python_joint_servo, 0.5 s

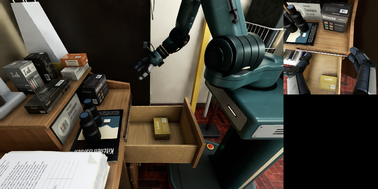R joints -26 99 31 127 79 51 -62, 436 -163 419, 76 13 -64, 17 -99 1, 84, tips 0 -50 122, 10 48 123, -10 48 123. Torso joints 642. Camera 401 395 709, 4 -80 -60, -100 -2 -3
arm.servo_j([-0.454, 1.729, 0.545, 2.217, 1.382, 0.888, -1.086])
arm.gripper.move(0.084)
arm.move_thumb(0.000, -0.050, 0.122)
arm.move_index(0.010, 0.048, 0.123)
arm.move_middle(-0.010, 0.048, 0.123)
torso.move(0.642)

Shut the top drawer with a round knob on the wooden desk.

arm.servo_j([-0.408, 1.895, 0.690, 2.197, 1.233, 0.937, -1.262])
arm.gripper.move(0.053)
arm.move_thumb(0.000, -0.036, 0.122)
arm.move_index(0.010, 0.029, 0.123)
arm.move_middle(-0.010, 0.030, 0.123)
